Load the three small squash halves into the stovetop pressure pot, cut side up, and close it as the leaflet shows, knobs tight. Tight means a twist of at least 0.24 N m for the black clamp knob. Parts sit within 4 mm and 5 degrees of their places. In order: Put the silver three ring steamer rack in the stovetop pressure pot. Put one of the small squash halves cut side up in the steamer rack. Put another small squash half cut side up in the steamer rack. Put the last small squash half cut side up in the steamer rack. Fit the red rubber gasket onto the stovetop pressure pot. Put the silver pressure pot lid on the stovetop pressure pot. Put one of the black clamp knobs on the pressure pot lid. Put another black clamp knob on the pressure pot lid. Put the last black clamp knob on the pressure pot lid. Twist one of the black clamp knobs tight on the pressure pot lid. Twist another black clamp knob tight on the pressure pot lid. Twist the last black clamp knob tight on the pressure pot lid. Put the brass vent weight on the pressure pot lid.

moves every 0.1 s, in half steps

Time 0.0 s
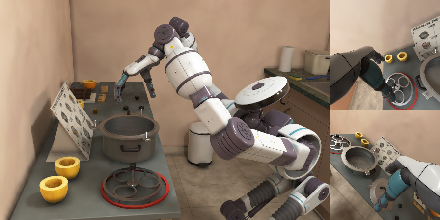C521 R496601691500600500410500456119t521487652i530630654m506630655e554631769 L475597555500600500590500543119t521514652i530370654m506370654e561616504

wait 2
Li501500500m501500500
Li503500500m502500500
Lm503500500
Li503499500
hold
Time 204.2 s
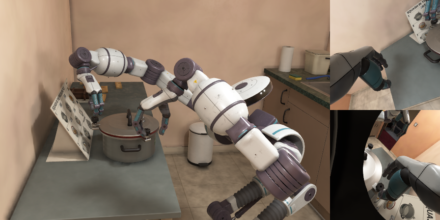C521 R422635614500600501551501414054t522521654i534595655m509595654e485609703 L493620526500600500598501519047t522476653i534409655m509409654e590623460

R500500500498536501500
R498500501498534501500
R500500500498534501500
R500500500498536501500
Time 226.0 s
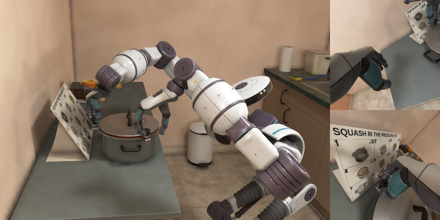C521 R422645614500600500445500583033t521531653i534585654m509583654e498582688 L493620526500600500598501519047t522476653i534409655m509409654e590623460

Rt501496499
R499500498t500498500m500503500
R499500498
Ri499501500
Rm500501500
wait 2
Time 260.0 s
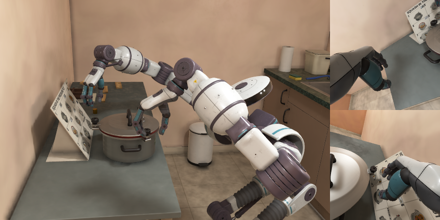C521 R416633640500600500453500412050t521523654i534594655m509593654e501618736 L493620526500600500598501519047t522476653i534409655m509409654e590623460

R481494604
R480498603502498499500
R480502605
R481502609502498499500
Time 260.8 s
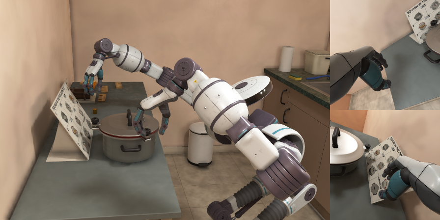C521 R407632685500600499455500411050t521523654i534594655m509594654e507628747 L493620526500600500598501519047t522476653i534409655m509409654e590623460

R480512605
R480522603503498501500
R480534601
R479544599
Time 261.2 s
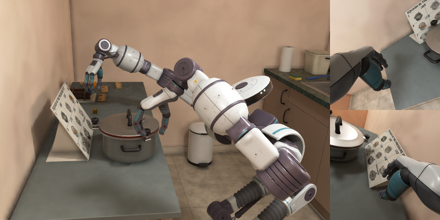C521 R403638707500600500456500410050t521523654i534594655m509594654e509631750 L493620526500600500598501519047t522476653i534409655m509409654e590623460

R479556594502498499500
R481564589
R482566588
R483562590501498502500
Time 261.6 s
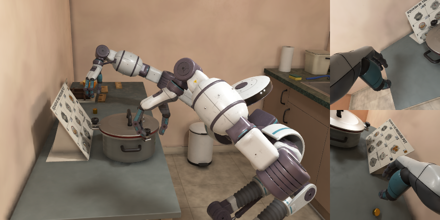C521 R398651726500600500457500410050t521523654i534594655m509594654e509635751 L493620526500600500598501519047t522476653i534409655m509409654e590623460

R482562588
R482564582
R486572569
R492576553502498499500
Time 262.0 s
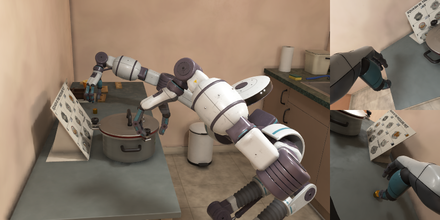C521 R395665742500600499458499409050t521523654i534594655m509594654e507638751 L493620526500600500598501519047t522476653i534409655m509409654e590623460

R496568533
R498552514
R499528503
R500508500
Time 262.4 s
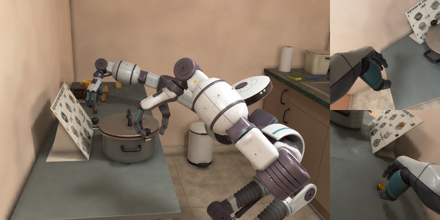C521 R394675745500600500459500409050t521523654i534594655m509594654e507642752 L493620526500600500598500519047t522476653i534409655m509409654e590623460

hold
hold
hold
R500520500
R499540498
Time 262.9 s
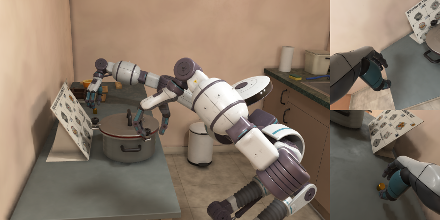C521 R394675745500600500459500409050t521523654i534594655m509594654e508643752 L493620526500600500598500519047t522476653i534409655m509409654e590623460

R497550499
R497544499
R500526500
R500510500
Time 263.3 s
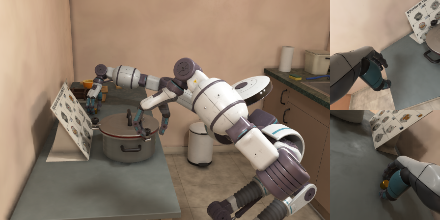C521 R394685745501600500459500409050t521523654i534594655m509594654e508646753 L493620526500600500598500519047t522476653i534409655m509409654e590623460

R500500500
hold
hold
hold
Rt500505500i500495500m500497500
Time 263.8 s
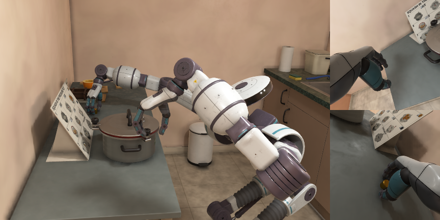C521 R394685745500600500459500409050t521523654i534593655m509593654e508646753 L493620526500600500598500519047t522476653i534409655m509409654e590623460

Rt500508500i500492500m500493500
Rt500511500i500489500m500490500
Rt500511500i500489500m500489500
Rt500511500i500489500m500489500
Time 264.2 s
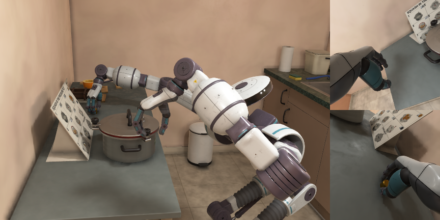C521 R394685745500600500459500409026t522535654i534581655m509582655e508646753 L493620526500600500598500519047t522476653i534409655m509409654e590623460

Rt500511500m500489500
Rt500497500i500493500m500495500
Rt500503499i499497499m500499499
Rt501509496i499495498m499497497
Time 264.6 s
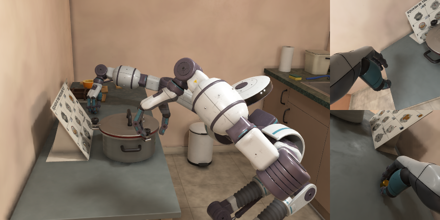C521 R394685745500600500459500409021t521536654i534575655m509578655e508646753 L493620526500600500598500519047t522476653i534409655m509409654e590623460

Rt501517495i499496497m499496497
Rt501512497i499496499m500497499
Rt500509498i499496499m500496499
R500486500m500495498e499504498
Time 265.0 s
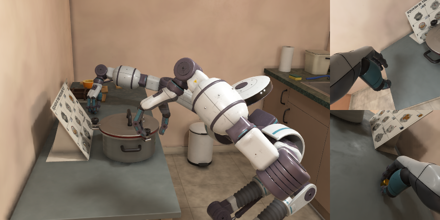C521 R394684745500600500459500409018t522539653i534576655m509579655e508646753 L493620526500600500598500519047t522476653i534409655m509409654e590623460

R500464500
R501436497
R504408489t500510497i499495498
R517402474t501512497i499494498m500494498
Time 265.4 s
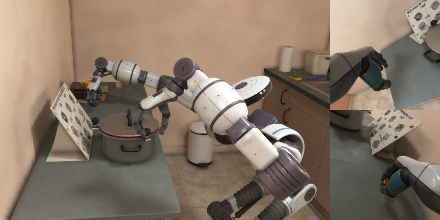C521 R394670744500600500459500409018t522539653i534575655m509579654e507642751 L493620526500600500598500519047t522476653i534409655m509409654e590623460

R530412452t501513496i499494498m500493498
R544434435
R552452424500498500500
R557464420
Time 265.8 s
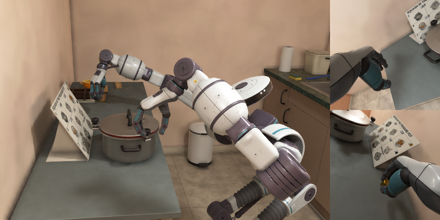C521 R404657730500600501459501409018t522539653i534575654m509579655e513642756 L493620526500600500598500519047t522476653i534409655m509409654e590623460

R559468414
R557468411
R553468412
R553468412497498499500
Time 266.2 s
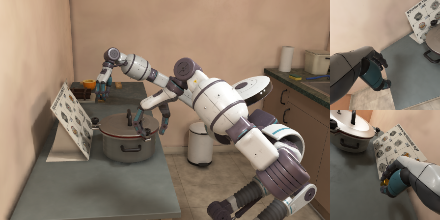C521 R416650712499600501459501409017t522539653i534575654m509579655e519646761 L493620526500600500598500519047t522476653i534409655m509409654e590623460

R555468411
R557468411
R560470411
R560472411499498498500
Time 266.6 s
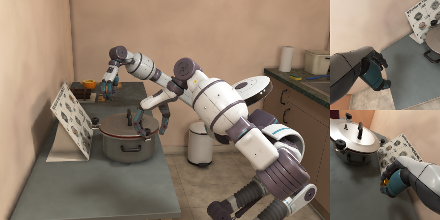C521 R429643694499600501460501408017t522539653i534575654m509579655e521647762 L493620526500600500598500519047t522476653i534409655m509409654e590623460

R558472412
R557472411497498499500
R560472409t500512497m500493497e493490495
R563472410e492486493
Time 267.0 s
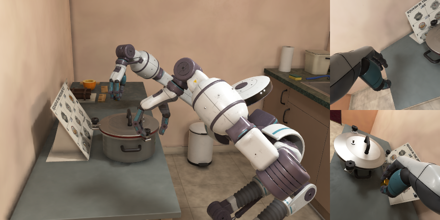C521 R442637675499600501461501408017t522539653i534575654m509579655e520645762 L493620526500600500598500519047t522476653i534409655m509409654e590623460

R561470411e488478488
R560466411497498499500
R558468408
R556468409499498498500
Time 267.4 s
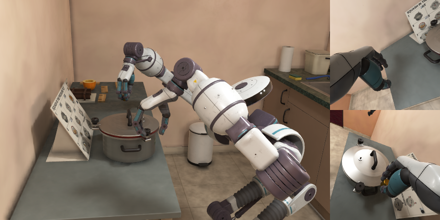C521 R455631657499600501461501408017t522539653i534575654m509578654e518639759 L493620526500600500598500519047t522476653i534409655m509409654e590623460

R555470411
R555474411
R555482411497498499500
R556490409e480462472
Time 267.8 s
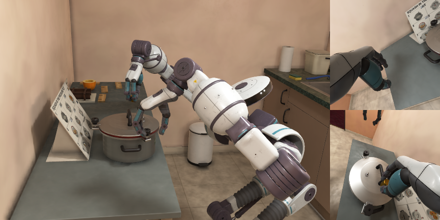C521 R467626638500600501462501407017t522539653i534575654m509578654e515628753 L493620526500600500598500519047t522476653i534409655m509409654e590623460

R556498409
R550516418
R539538437
R526552461497498499500
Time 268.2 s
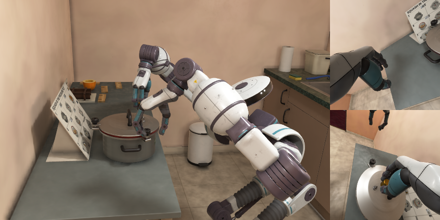C521 R477631623499600501462501407017t522539653i534575654m509579654e511622748 L493620526500600500598500519047t522476653i534409655m509409654e590623460

R512554483
R502540495
R500520500
hold
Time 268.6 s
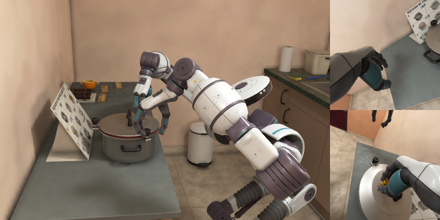C521 R478638622500600500463500407017t522539653i534575654m509578654e511624749 L493620526500600500598500519047t522476653i534409655m509409654e590623460

hold
Rt499512497m500492497
hold
hold
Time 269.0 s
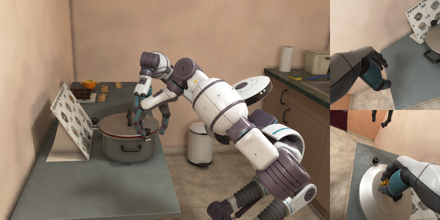C521 R478638622500600500463500407018t521539653i534575654m509578654e511624749 L493620526500600500598500519047t522476653i534409655m509409654e590623460

hold
hold
R500498500
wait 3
R501500502
R502504504
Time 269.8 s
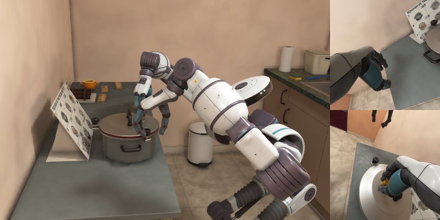C521 R478638622500600500463500407018t521539653i534575654m509578654e511624749 L493620526500600500598500519047t522476653i534409655m509409654e590623460

R504508503
R504510503
R503510501
R501512502
